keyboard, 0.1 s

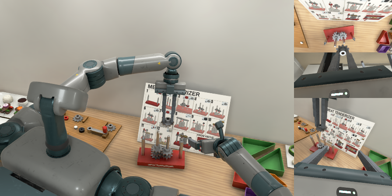R 270 941 1074, -14 54 83, 99 0 17, 128. L 114 921 1184, -4 94 -34, 100 1 -9, 25. Base. Camera 1169, 1 57 82, 100 -2 0

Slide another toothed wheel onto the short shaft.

L> d1 f8 s1 x25
